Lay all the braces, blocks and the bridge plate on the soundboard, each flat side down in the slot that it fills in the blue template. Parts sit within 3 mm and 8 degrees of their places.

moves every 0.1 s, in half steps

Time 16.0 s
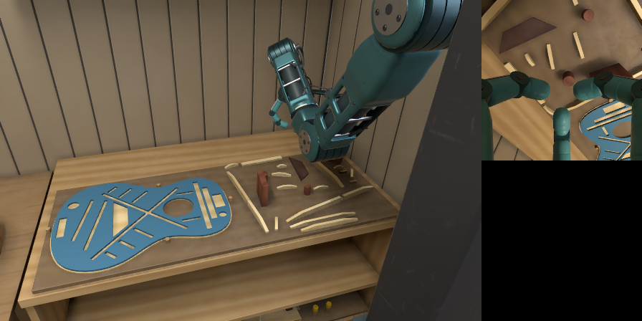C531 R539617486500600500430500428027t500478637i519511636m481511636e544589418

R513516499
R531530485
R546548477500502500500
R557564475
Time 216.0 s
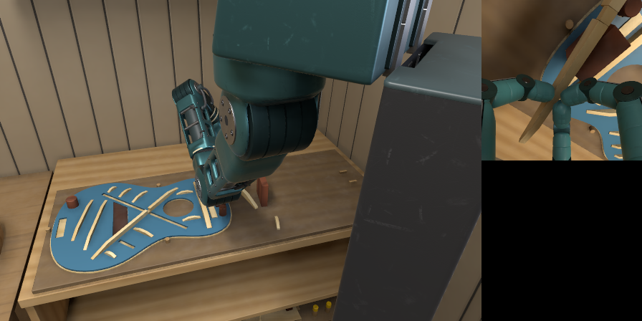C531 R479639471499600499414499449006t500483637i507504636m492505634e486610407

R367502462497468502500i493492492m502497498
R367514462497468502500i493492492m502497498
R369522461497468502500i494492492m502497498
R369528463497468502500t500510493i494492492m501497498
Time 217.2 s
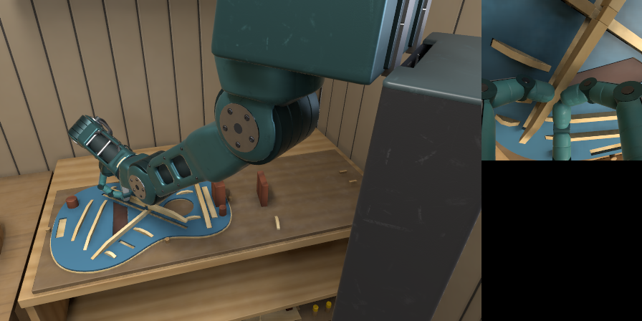C531 R417655453500600494451495413006t500483636i507504636m492505634e458600398

Ri494491493m500497500
Ri494491493m500497500
R502500499499500503500i494491493m500497500
R503502501497500504500i494491493m499497500
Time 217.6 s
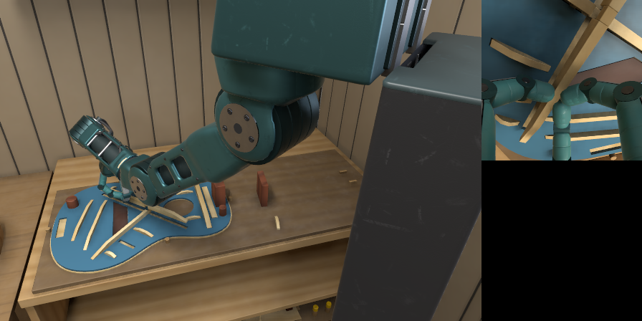C531 R417656453499600494451494413006t500483636i507504636m492505634e458601398

R501504502497500504500i494491493m499497500
R500506500497500502500i494491493m499497500
R500510500i494491493m499497500
R500512500i494491493m499497500
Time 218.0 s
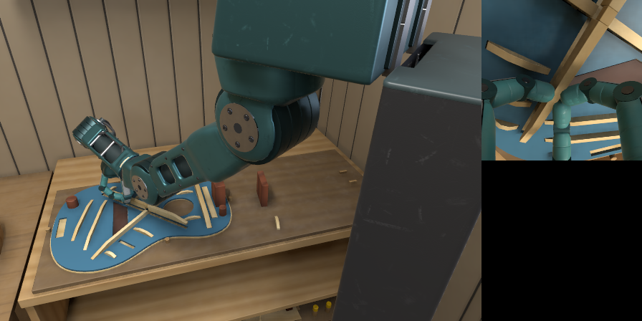C531 R417657453498600491451491413006t500483636i507504636m492505634e459601398

R499512498i494491493m499497500
R499514498i494491493m499497500
R500512500i494491493m499497500
R500510500i494491493m498496500
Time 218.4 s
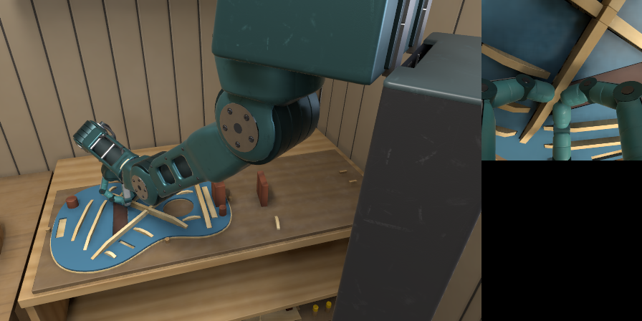C531 R417660453498600491451491413006t500483636i507504636m492505634e459601398

R500508500t500511492i494491493m498496500
R500508500i494491493m498496500
Ri494491493m498496500
Ri494491493m498496500
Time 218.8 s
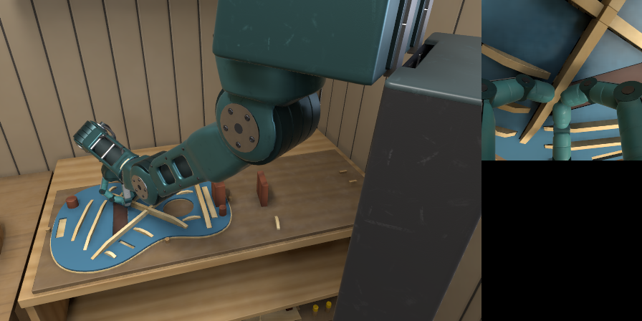C531 R417660453498600492451492413006t500483636i507504636m492505634e459601398

Ri494491493m498496500
Ri494491494m498496500
R500504500500502500500i494491494m498496500
R500504500502502499500i494491494m498496500
Ri494491494m498496500
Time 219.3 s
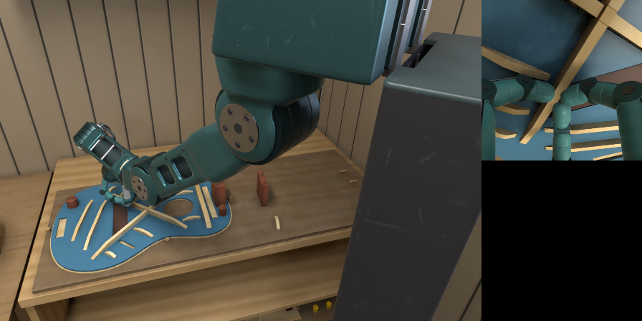C531 R417661453498600492450492414007t500483636i507504636m492505634e459601398

Ri494491493m498496500
Ri494491493m498496500
Ri494491493m498496500
R500502500i494491493m498496500
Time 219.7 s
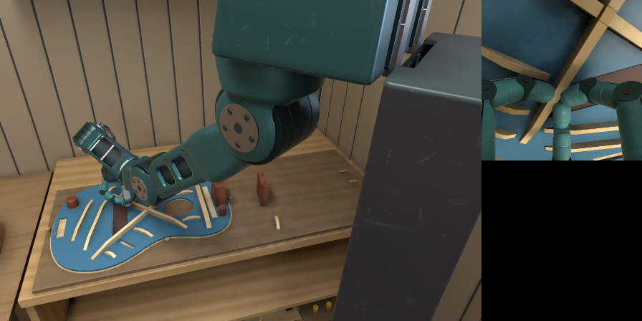C531 R417660453498600492450492414007t500483636i507504636m492505634e459601398

R500504500i494491494m498495500
Ri494491494m498495500
Ri494491494m498495500
Ri494491493m498495499
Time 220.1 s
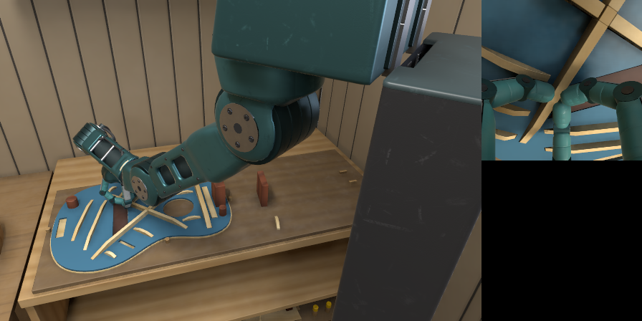C531 R417661453498600492450492414007t500483636i507504636m492505635e459601398

Ri494491493m498495499
Rt500506497i497496497m499498500
Rt500500501i499500500
Rt500499500i501500500m499501500
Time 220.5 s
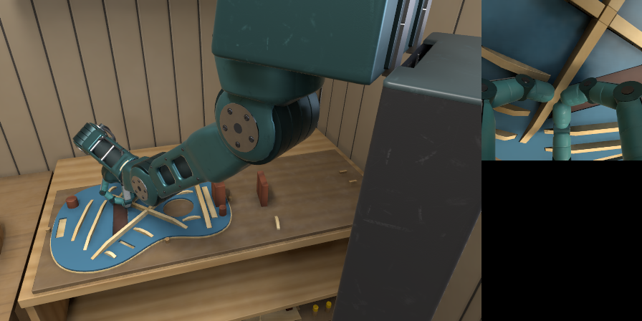C531 R417661453498600492450493414007t500482637i507504637m492505635e459601398

Rt500498500i502501500m498501500
Rt500498499i503501500m497501500
Rt500497499i503502500m497502500
Rt500494500i510506500m493504501
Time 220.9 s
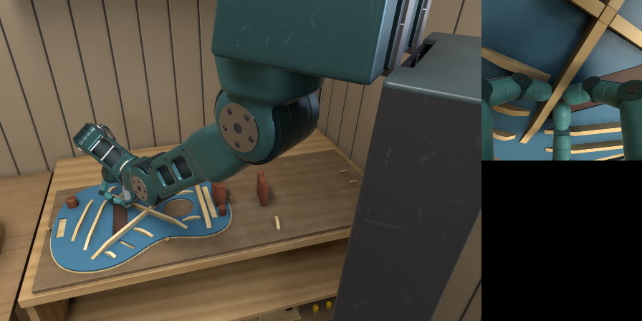C531 R417661453498600492450492414014t500479636i510506636m488507635e459601398

Rt500497500m493504501
Rt500500501m495503501
Rt500503500
R500492500m499501501
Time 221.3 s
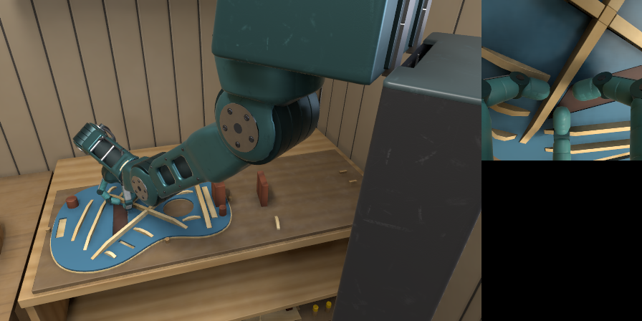C531 R417661453498600492450492414025t500478637i518511636m483510636e459601398

R500474500
R515464498
R543462495499500498500
R574462489501500497500
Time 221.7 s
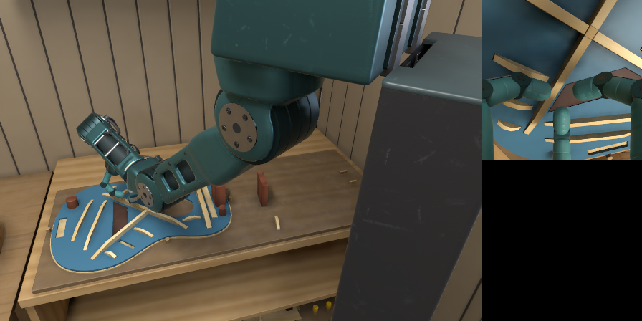C531 R423653452499600493450493414025t500479636i518511636m482510636e462604397

R595458486503502496500
R609460483503504496500
R618460482505506497500
R624464480507508496500
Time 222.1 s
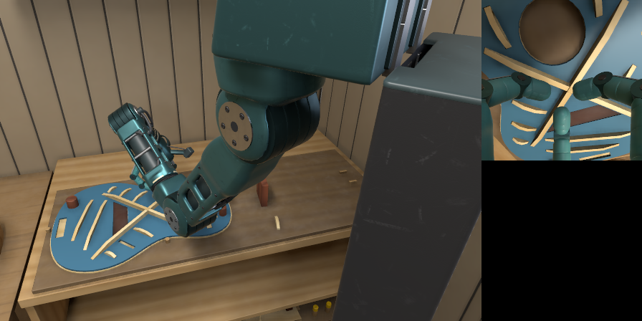C531 R447644448500600497447497415025t500479636i519511636m482510636e475616392

R628468475509512495500
R633474472510516497500
R641484470507520496500
R644496471504524495500
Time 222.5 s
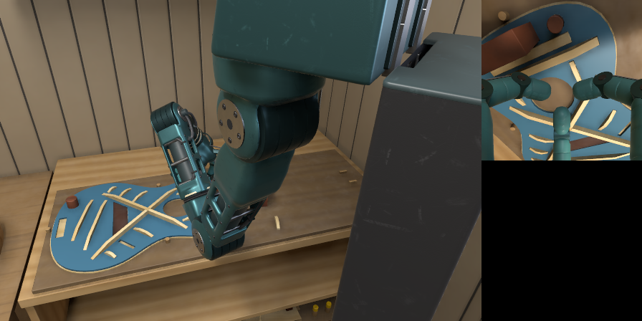C531 R477639442501600504436504423025t500479636i519511636m482510636e489624384

R643508469501530497500
R642518467499536498500
R638528465497540499500
R630532467496540500500
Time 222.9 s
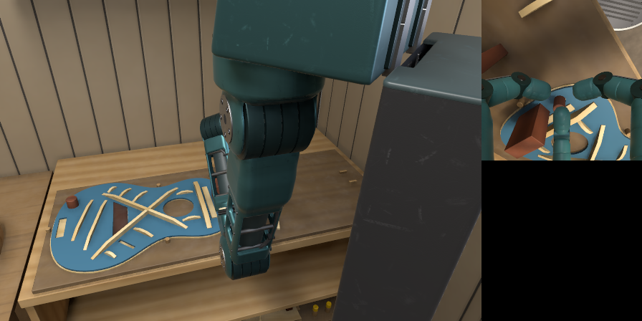C531 R503643435502600503420503439025t500479636i519511636m482510636e502629375

R616534470496536500500
R589532476497528502500
R559528483498518501500
R532520491
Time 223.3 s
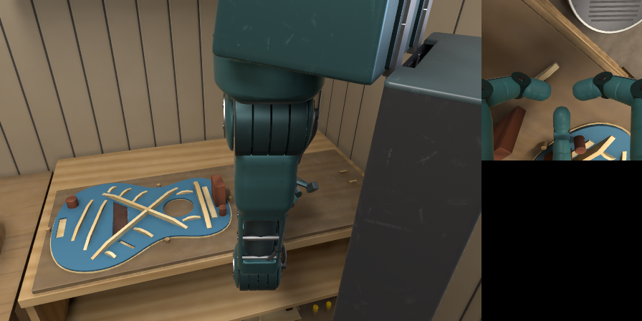C531 R523649430499600500410500457025t500479636i519511636m482510636e508631369

R512510498499502498500
hold
hold
R502508503500490500500
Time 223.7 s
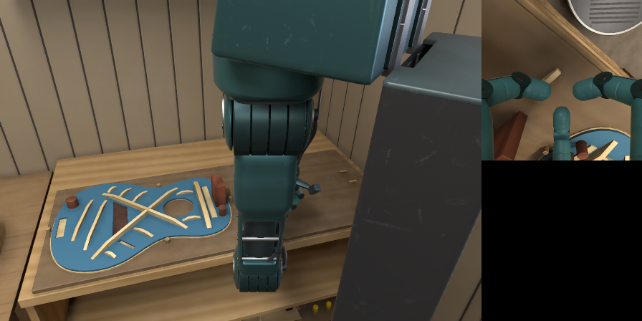C531 R525651429500600500410500457025t500479636i519511636m482510636e508631368

R506518506500480500500
R507528505500480500500
R506536503500484500500
R503538501500490500500
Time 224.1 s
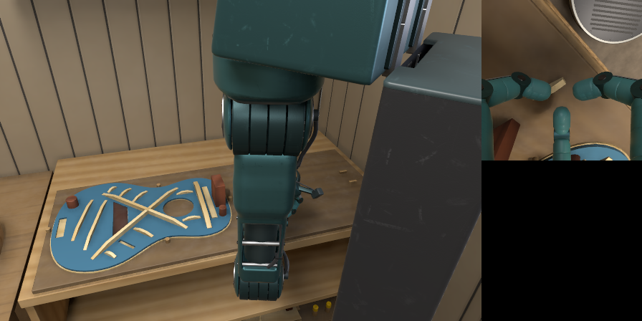C531 R526657430500600499416499445025t500479636i519511636m482510636e509632364

R501536502
R500524500
R500514500
R500506500
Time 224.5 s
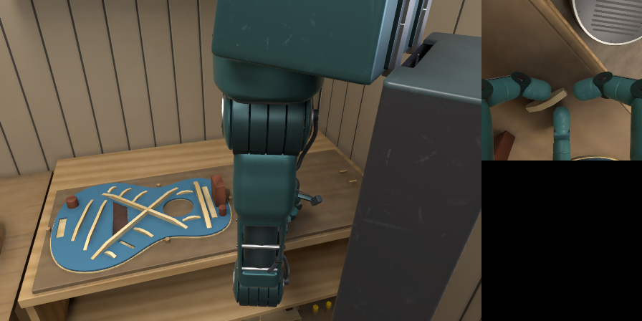C531 R526662430500600499417500445025t500479636i519511636m482510636e509632361

R500504500
hold
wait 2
Rt500505500i496498500m504498500
hold
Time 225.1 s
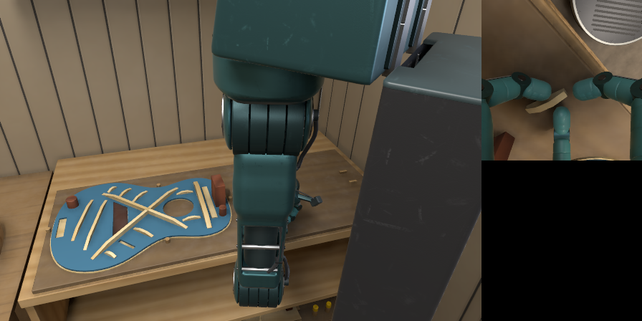C531 R526663430500600499417500445024t500480636i518510636m483510636e509632361

Rt500504500i496498500m504497500
Rt500504500i496497500m504497500
Rt500504500i496497500m504497500
Rt500504500i496497500m504497500
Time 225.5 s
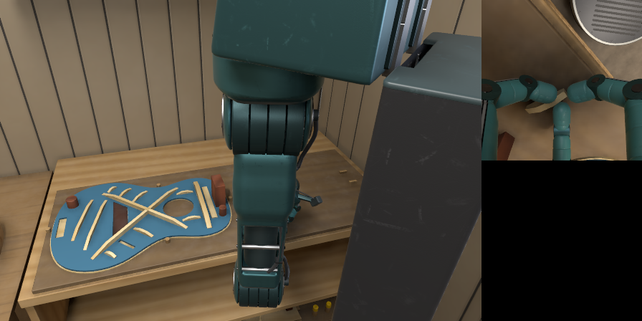C531 R526663430500600499417500445011t500486636i513507637m488507637e509632361

Rt500504500i496497500m504497500
Rt500499500i496497500m500500499
Ri495497500m500500499
R500502500i495497500
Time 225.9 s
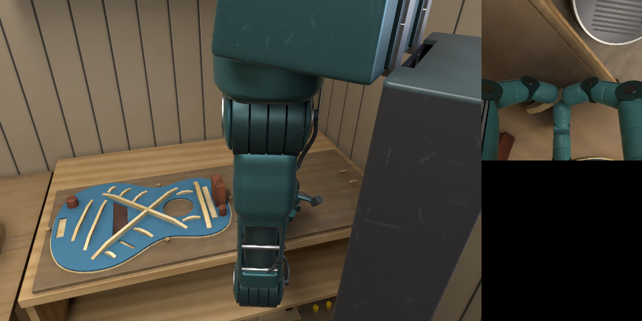C531 R526662430500600499417500445007t500486637i508504637m489506637e509632361

Rt500502499i499499499m502499499
Rt500504498i498499497m505497497
R500496500t500506497i496498495m507496495
R500488500i497498497
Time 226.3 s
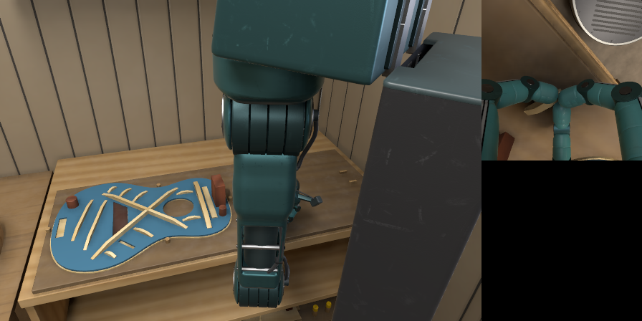C531 R526662430500600499417500445004t500487637i504502634m489506637e509632361

R500478500
R501468502
R501470502t500506496
R500484500
